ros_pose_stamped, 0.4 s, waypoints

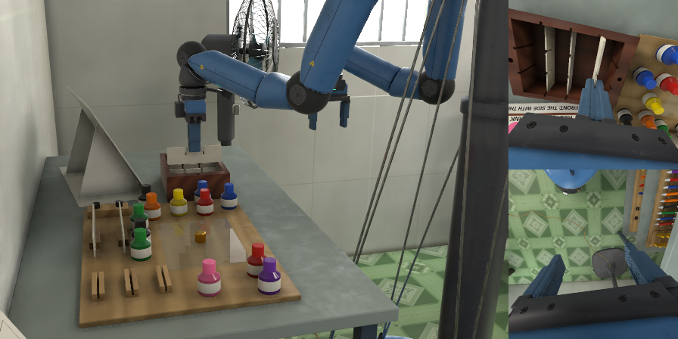R 390 -217 120, 0 0 -100, 54 84 0, 94. L 533 233 123, 0 0 -100, -74 67 0, 2. Base. Camera -396 1317 496, 54 -79 -29, -82 -57 1
right_pose: {position: {x: 0.3904, y: -0.2166, z: 0.1198}, orientation: {x: 0.282, y: 0.959, z: 0.001, w: 0.001}}
right_gripper: {position: 0.0940}
left_pose: {position: {x: 0.5330, y: 0.2326, z: 0.1227}, orientation: {x: 0.406, y: -0.914, z: 0.000, w: 0.001}}
left_gripper: {position: 0.0017}
base: {forward: 0.0000, left: 0.0000, turn_left: 0.000}

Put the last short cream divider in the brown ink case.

right_pose: {position: {x: 0.3904, y: -0.2160, z: 0.1201}, orientation: {x: 0.282, y: 0.959, z: 0.001, w: 0.001}}
left_pose: {position: {x: 0.5338, y: 0.2299, z: 0.1164}, orientation: {x: 0.406, y: -0.914, z: -0.001, w: 0.000}}
left_gripper: {position: 0.0000}
base: {forward: 0.0000, left: 0.0002, turn_left: 0.000}
